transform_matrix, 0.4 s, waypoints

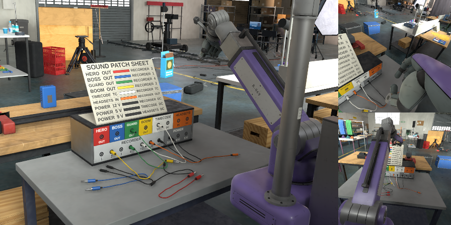R 612 -12 532, 40 23 -89, 50 -87 0, 2, tips 17 33 103, 19 64 104, 6 35 84, -8 30 75, -18 31 68. Base. Camera -682 967 751, 81 -51 -28, -53 -85 4
matrix: 0.768 0.498 0.404 0.612 0.441 -0.867 0.231 -0.012 0.465 0.001 -0.885 0.532; gripper: 0.002; thumb: 0.017 0.033 0.103; index: 0.019 0.064 0.104; middle: 0.006 0.035 0.084; ring: -0.008 0.030 0.075; little: -0.018 0.031 0.068
base: 0.000 0.000 0.000

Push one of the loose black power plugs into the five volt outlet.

matrix: 0.618 0.714 0.330 0.620 0.631 -0.700 0.334 0.016 0.469 0.002 -0.883 0.486; gripper: 0.004; thumb: 0.017 0.030 0.104; index: 0.018 0.065 0.104; middle: 0.006 0.036 0.086; ring: -0.009 0.031 0.078; little: -0.018 0.033 0.071
